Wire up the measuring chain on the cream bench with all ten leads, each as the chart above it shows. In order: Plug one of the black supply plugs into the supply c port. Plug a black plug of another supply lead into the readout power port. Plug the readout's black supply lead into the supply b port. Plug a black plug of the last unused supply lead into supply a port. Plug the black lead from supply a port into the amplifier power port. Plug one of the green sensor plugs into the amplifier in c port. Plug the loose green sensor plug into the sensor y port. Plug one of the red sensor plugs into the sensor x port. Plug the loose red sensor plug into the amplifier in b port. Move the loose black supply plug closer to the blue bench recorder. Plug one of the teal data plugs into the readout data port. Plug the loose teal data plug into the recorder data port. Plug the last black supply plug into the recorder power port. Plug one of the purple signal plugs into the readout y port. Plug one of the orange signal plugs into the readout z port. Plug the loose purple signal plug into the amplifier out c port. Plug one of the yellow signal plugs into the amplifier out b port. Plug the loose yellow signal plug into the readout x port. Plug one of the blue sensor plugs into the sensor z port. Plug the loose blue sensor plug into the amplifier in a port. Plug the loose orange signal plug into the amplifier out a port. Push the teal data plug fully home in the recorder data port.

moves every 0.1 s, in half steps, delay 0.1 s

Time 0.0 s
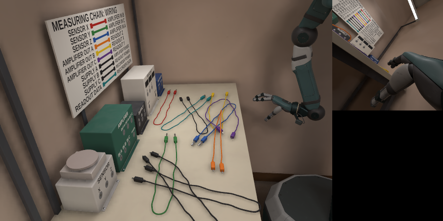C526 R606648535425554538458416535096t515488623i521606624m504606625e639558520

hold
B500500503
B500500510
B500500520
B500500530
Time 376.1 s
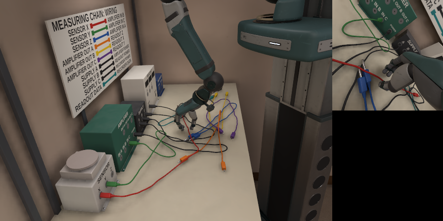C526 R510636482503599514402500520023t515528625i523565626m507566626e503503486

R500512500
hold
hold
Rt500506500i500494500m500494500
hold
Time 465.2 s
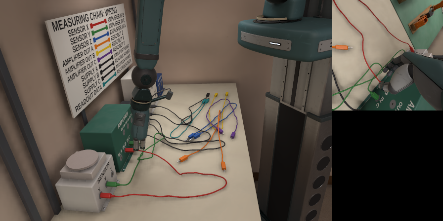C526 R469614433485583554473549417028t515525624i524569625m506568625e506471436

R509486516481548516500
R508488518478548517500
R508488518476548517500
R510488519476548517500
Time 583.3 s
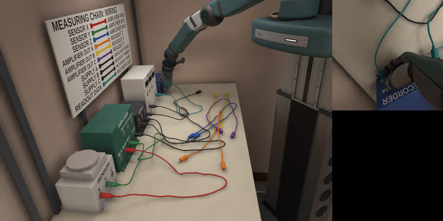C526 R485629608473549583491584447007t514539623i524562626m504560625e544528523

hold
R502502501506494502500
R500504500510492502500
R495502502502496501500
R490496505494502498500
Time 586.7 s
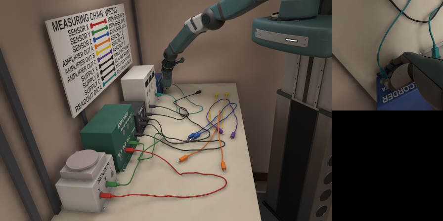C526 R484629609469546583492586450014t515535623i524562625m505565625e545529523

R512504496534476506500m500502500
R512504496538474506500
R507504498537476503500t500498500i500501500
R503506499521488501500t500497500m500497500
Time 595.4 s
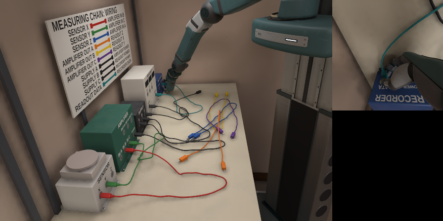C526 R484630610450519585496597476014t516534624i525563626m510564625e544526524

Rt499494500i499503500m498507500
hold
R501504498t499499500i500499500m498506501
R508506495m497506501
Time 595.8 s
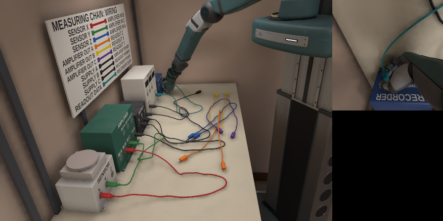C526 R484629610450519585496597476022t515528624i524565626m508567624e545525524

R520506493500502500500m497507501
R529506492500504500500m498506501
R531506492m499506501
R521506495m499506501
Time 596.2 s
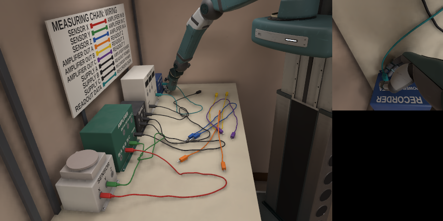C526 R488629608452519585495597476023t515528624i524565626m504569625e545521526

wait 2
Rm501505500
hold
Rm502505500
Rt500504500i500494500m503499501
Rm502497500
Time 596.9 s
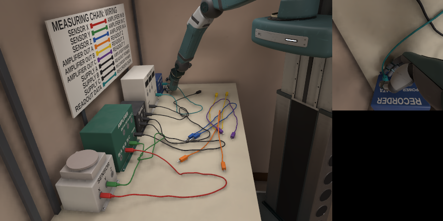C526 R489629608452519586495597476021t515529624i524563626m505568625e545521526

Rt500504500i499493499m501496500
Rt500504500i499493499m501495500
R505502504502500501500i500494500
R503500503t500504500i500501500m500496500
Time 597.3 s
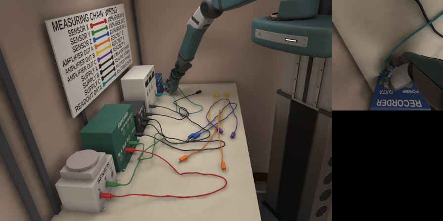C526 R489630608452519586495597476010t515534624i524556625m506562625e545521526

Rt500505499i499497499m500497499
Rt502519493i498490496m499491496
Rt504531485i497484493m499485492
Rt504532484i496483492m499483492
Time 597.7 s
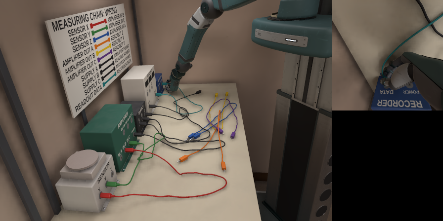C526 R490630608452519586495597476004t516538623i524553625m506561625e545521526

R501498503t502523490i496488495m499487495
Rt502522490i497488495
Ri498487495m499487494
Rt503525489i497486494m499485493
Rt503528486i496484493m499484492
R495498502t504533482i496481491m499481490
R490498505
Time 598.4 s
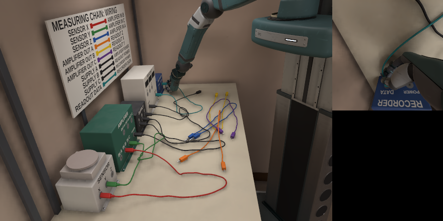C526 R490630608452519586495597476002t515539623i522553625m505560625e545521526

R485498505
R482498508500498500500m501482491
R479496509
R477494510
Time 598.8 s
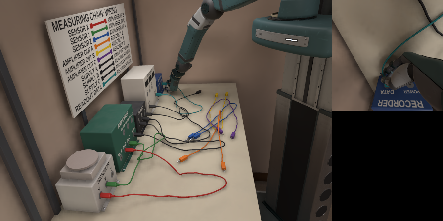C526 R489630609452519585496597476002t516540623i523553625m504560624e545523526

R475496510
R477496510
hold
hold
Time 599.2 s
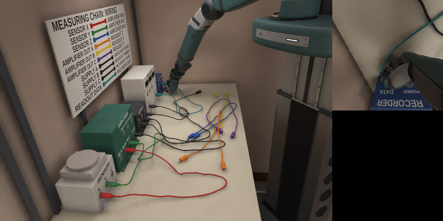C526 R489630608452520585496597475001t518540623i524554626m504559624e545523526

R486496508
R493496506t502530484
R496498505t500521490i497488494m502487494
R499498504501502503500t498503498i500503499m502497498
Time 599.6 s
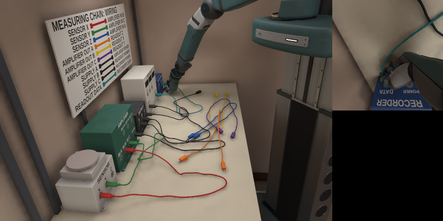C526 R489630608451519585496597476001t518540623i524554626m504559624e545522526

R499498502t497489502i501512501m502505501
Rt497487502i501511500m501506501
R501500503t496486502i500508500m501506501
Rt498493501m501504501
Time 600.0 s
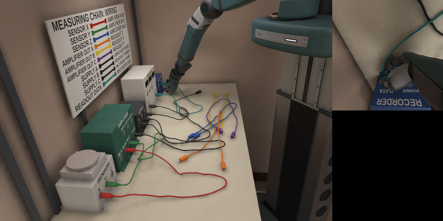C526 R488630608452518586495597476020t516530624i524565626m506565625e545522526

Rt500499500i499500500
hold
R501502498
R506500489
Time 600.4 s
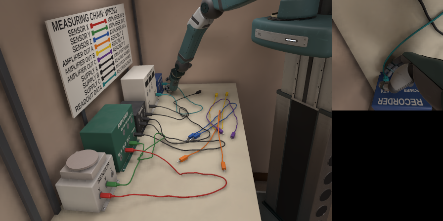C526 R489630608452519586495597476024t515527624i523566626m507567626e545521526

R512494479i500501500m501502500
R519476467503498499500m500502500
R524460460500498500500m500500499
R528448459497504503500m499499500
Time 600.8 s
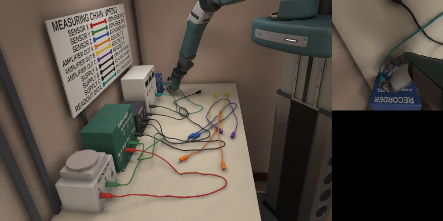C526 R493625602451518585495597476025t515527624i523567626m507568625e544510527

R529446462493510508500
R528458470488522515500
R527474478483530521500
R529488485479538526500
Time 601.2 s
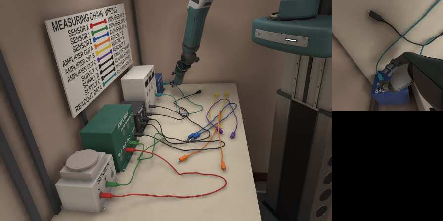C526 R499616595462522590481593470025t515527624i523567626m506567626e544496527

R529500492476544529500
R528504494476544529500
R526504493476544529500
R526502493476546529500
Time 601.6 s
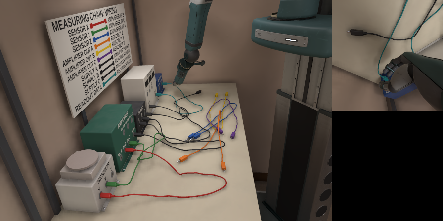C526 R507617593487533594450579465025t515527624i523567626m506567626e545493527

R526502493476546529500
R526500493476546529500
R527500495476546529500
R527500495478546530500
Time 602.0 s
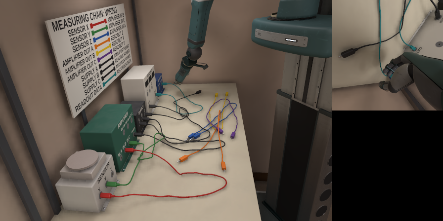C526 R513617592507547588426562473025t515527624i523567626m506567626e546491528

R527500495478546530500
R527498495479546528500
R529498498479546528500
R529500498480548529500
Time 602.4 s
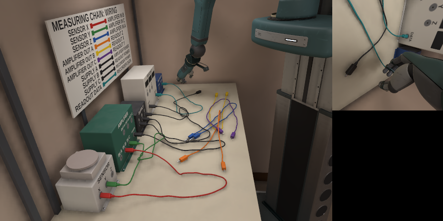C526 R519618590524564573409540494025t515527624i523567626m506567626e549488529

R529502496480548529500
R531504497480548529500
R530506499480548529500
R530508499482548530500
